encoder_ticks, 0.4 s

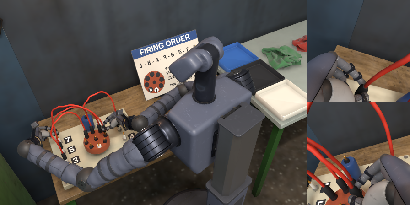R joints 55 -5 -91 99 -7 -88 149, 465 223 154, 41 71 -57, 87 -50 0, 5, tips 16 32 124, 16 59 125, 7 45 62, -10 44 55, -22 42 51. L joints 33 38 6 59 81 -72 3, 628 418 127, 9 -80 -59, -98 -17 8, 4, tips 15 -32 124, 20 -58 126, 7 -45 63, -10 -43 55, -22 -42 51. Torso joints 681. Base. Camera -459 571 1218, 59 -41 -70, -62 -78 -6
2675,1992,1014,3176,1970,1042,3738,5,16,32,124,16,59,125,7,45,62,-10,44,55,-22,42,51,2419,2485,2118,2715,2965,1226,2084,4,15,-32,124,20,-58,126,7,-45,63,-10,-43,55,-22,-42,51,681,0,0,2048

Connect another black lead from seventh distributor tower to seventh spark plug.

2632,1995,1028,3164,1929,1063,3722,0,18,51,117,20,39,117,7,45,63,-10,44,55,-21,42,51,2427,2485,2107,2697,2956,1221,2089,0,21,-54,117,20,-38,116,7,-45,63,-10,-43,55,-22,-42,51,680,0,0,2048
